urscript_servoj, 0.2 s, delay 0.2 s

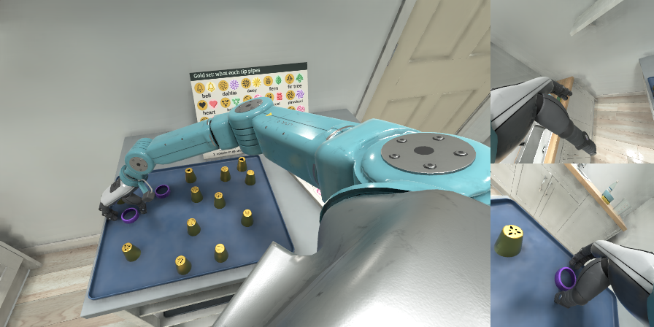R joints 73 29 -92 67 87 -34 -17, 581 -123 844, 0 0 -100, 64 77 0, 64, tips 15 7 124, 21 86 125, 4 86 125. L joints 124 26 -54 65 68 -115 31, 520 226 1426, 0 0 -100, -100 0 0, 96, tips 15 12 123, 21 -106 124, 4 -106 125. Torso joints 348. Base. Head -52 46. Camera 104 -63 1405, 43 -55 -72, -79 -62 0
servoj([1.2699, 0.5047, -1.6056, 1.1651, 1.5125, -0.5999, -0.2919]) # right
rq_move(84) # right
set_thumb([0.015, 0.007, 0.124]) # right
set_index([0.021, 0.086, 0.125]) # right
set_middle([0.004, 0.086, 0.125]) # right
servoj([2.1621, 0.4525, -0.9439, 1.1274, 1.1798, -2.0053, 0.5443]) # left
rq_move(0) # left
set_thumb([0.015, 0.012, 0.123]) # left
set_index([0.021, -0.106, 0.124]) # left
set_middle([0.004, -0.106, 0.125]) # left
set_torso([0.348])
set_base([0.000, 0.000, 0.0000])
set_head([-0.9074, 0.8032])

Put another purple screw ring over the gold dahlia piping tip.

servoj([1.2659, 0.5025, -1.6059, 1.1632, 1.5100, -0.5961, -0.2912]) # right
rq_move(89) # right
set_thumb([0.015, 0.010, 0.124]) # right
set_index([0.021, 0.083, 0.125]) # right
set_middle([0.004, 0.084, 0.125]) # right
